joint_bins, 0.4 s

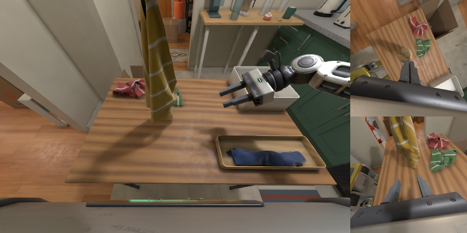R joints 77 71 -89 106 141 -56 -79, 404 -175 1042, -1 85 -53, 100 0 0, 44. L joints 143 7 -105 75 123 -106 111, 409 44 1327, 22 26 -94, 77 -64 0, 2. Torso joints 475. Base. Head 0 54. Camera 113 0 1338, 58 0 -81, 0 -100 0

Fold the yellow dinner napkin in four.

116 114 125 124 156 146 102 109 128 128 128 128 128 128 128 7 128 128 128 128 128 128
